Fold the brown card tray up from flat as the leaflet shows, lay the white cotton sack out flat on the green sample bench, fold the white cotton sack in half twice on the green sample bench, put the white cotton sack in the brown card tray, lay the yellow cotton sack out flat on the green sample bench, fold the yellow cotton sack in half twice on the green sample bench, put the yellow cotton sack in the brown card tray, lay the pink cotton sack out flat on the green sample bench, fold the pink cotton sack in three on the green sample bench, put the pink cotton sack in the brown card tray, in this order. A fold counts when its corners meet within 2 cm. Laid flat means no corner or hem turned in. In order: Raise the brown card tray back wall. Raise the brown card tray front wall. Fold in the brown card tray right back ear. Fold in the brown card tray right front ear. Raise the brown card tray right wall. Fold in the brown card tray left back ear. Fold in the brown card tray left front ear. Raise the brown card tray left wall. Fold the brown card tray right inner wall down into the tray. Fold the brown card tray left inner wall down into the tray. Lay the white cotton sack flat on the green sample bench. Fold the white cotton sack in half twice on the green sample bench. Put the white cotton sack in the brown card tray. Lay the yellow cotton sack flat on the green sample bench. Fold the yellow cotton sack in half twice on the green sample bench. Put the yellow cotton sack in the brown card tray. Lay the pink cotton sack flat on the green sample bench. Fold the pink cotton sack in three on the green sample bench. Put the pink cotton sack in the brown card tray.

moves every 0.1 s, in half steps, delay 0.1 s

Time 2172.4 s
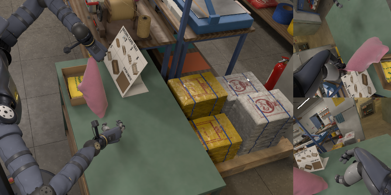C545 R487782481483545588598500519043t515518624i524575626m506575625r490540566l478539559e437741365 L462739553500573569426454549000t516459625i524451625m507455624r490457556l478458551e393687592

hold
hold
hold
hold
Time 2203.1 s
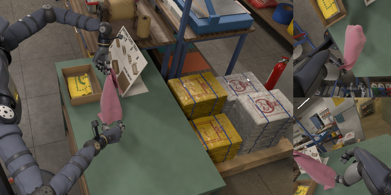C545 R487782481483545588598500519043t515518624i524575626m506575625r490540566l478539559e437741365 L476760546536546419551417476000t518457624i525449626m506457624r490457556l478458551e395714601

L499524498
L500514500
L498508501
L498504501
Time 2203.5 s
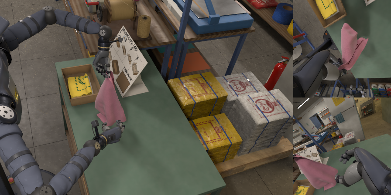C545 R487782481483545588598500519043t515518624i524575626m506575625r490540566l478539559e437741365 L476764546536546419551417476000t518457624i525449626m506457624r490457556l478458551e395716601

hold
L500500500
hold
hold
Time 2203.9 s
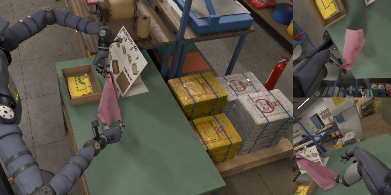C545 R487782481483545588598500519043t515518624i524575626m506575625r490540566l478539559e437741365 L476764546536546419551417476000t518457624i525449626m506457624r490457556l478458551e395716601

hold
hold
hold
hold
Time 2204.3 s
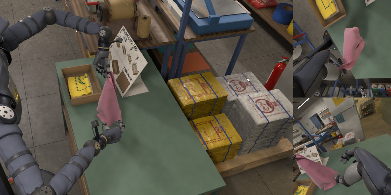C545 R487782481483545588598500519043t515518624i524575626m506575625r490540566l478539559e437741365 L476764546536546419551418476000t518457624i525449626m506457624r490457556l478458551e395716601

hold
hold
hold
hold
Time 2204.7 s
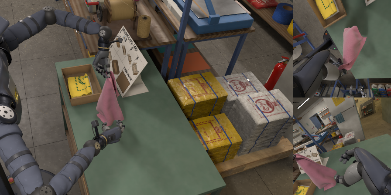C545 R487782481483545588598500519043t515518624i524575626m506575625r490540566l478539559e437741365 L476764546536546419551418476000t518457624i525449626m506457624r490457556l478458551e395716601

hold
hold
hold
hold
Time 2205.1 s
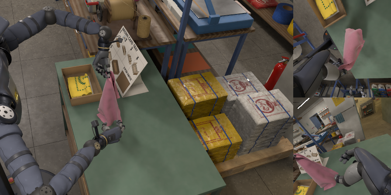C545 R487782481483545588598500519043t515518624i524575626m506575625r490540566l478539559e437741365 L476764546536546419551418476000t518457624i525449626m506457624r490457556l478458551e395716601

hold
hold
hold
hold
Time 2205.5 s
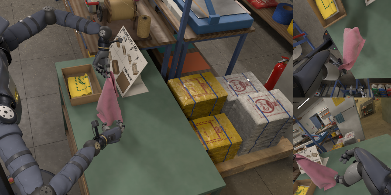C545 R487782481483545588598500519043t515518624i524575626m506575625r490540566l478539559e437741365 L476764546536546419551418476000t518457624i525449626m506457624r490457556l478458551e395716601

hold
hold
hold
hold
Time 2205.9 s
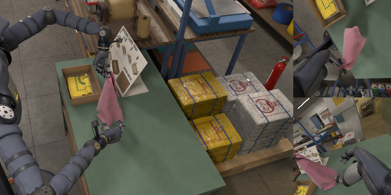C545 R487782481483545588598500519043t515518624i524575626m506575625r490540566l478539559e437741365 L476764546536546419551418476000t518457624i525449626m506457624r490457556l478458551e395716601

hold
hold
hold
hold
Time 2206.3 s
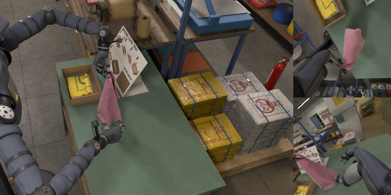C545 R487782481483545588598500519043t515518624i524575626m506575625r490540566l478539559e437741365 L476764546536546419551418476000t518457624i525449626m506457624r490457556l478458551e395716601

hold
hold
hold
hold
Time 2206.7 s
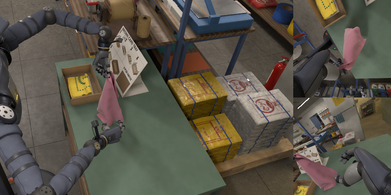C545 R487782481483545588598500519043t515518624i524575626m506575625r490540566l478539559e437741365 L476764546536546419551418476000t518457624i525449626m506457624r490457556l478458551e395716601

hold
hold
hold
hold
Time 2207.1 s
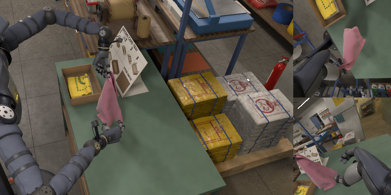C545 R487782481483545588598500519043t515518624i524575626m506575625r490540566l478539559e437741365 L476764546536546419551418476000t518457624i525449626m506457624r490457556l478458551e395716601

L500494500e504492498
L500486500500502500500e499486498
L500476500
L500466500499504498500
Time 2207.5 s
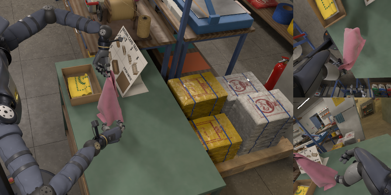C545 R487782481483545588598500519043t515518624i524575626m506575625r490540566l478539559e437741365 L476763546535546419551418475000t518457624i525449626m506457624r490457556l478458551e395715601

L500456500498506496500
L498452501498506496500
L500448500498506496500
L500448500498506496500
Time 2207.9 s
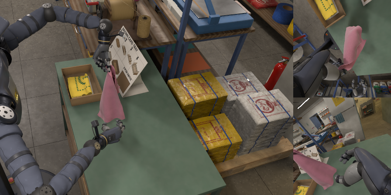C545 R487782481483545588598500519043t515518624i524575626m506575625r490540566l478539559e437741365 L476753546533545417548416474000t518457624i525449626m506457624r490457556l478458551e395712600

L500454500
L500462500499504498500
L500472500497504499500
L500482500
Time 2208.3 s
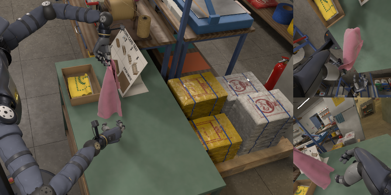C545 R487782481483545588598500519043t515518624i524575626m506575625r490540566l478539559e437741365 L476743546531543415546415473000t518457624i525449626m506457624r490457556l478458551e395709600

L500492500
hold
hold
hold
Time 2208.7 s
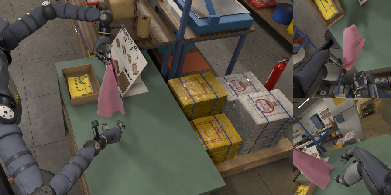C545 R487782481483545588598500519043t515518624i524575626m506575625r490540566l478539559e437741365 L476742546531543415546415474000t518457624i525449626m506457624r490457556l478458551e395708599

hold
hold
hold
hold
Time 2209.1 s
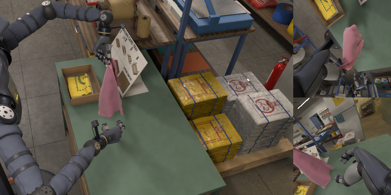C545 R487782481483545588598500519043t515518624i524575626m506575625r490540566l478539559e437741365 L476742546531543415546415474000t518457624i525449626m506457624r490457556l478458551e395708599

hold
hold
hold
hold
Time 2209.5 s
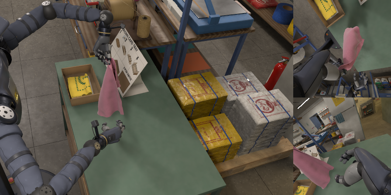C545 R487782481483545588598500519043t515518624i524575626m506575625r490540566l478539559e437741365 L476742546531543415546415474000t518457624i525449626m506457624r490457556l478458551e395708599

hold
hold
hold
hold
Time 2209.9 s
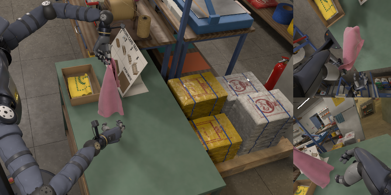C545 R487782481483545588598500519043t515518624i524575626m506575625r490540566l478539559e437741365 L476742546531543415546415474000t518457624i525449626m506457624r490457556l478458551e395708599

hold
hold
hold
hold
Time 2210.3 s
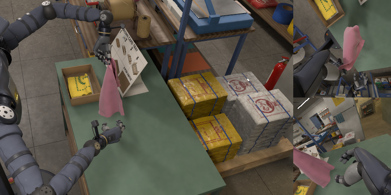C545 R487782481483545588598500519043t515518624i524575626m506575625r490540566l478539559e437741365 L476742546531543415546415474000t518457624i525449626m506457624r490457556l478458551e395708599

hold
hold
hold
hold
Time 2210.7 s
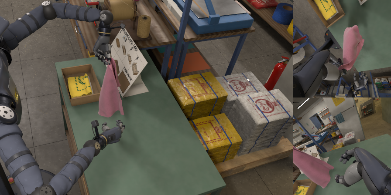C545 R487782481483545588598500519043t515518624i524575626m506575625r490540566l478539559e437741365 L476742546531543415546415474000t518457624i525449626m506457624r490457556l478458551e395708599

hold
hold
hold
hold
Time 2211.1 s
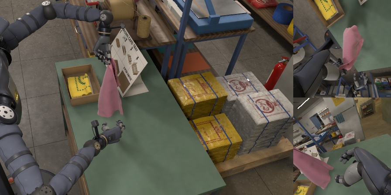C545 R487782481483545588598500519043t515518624i524575626m506575625r490540566l478539559e437741365 L476742546531543415546415474000t518457624i525449626m506457624r490457556l478458551e395708599

hold
hold
hold
hold
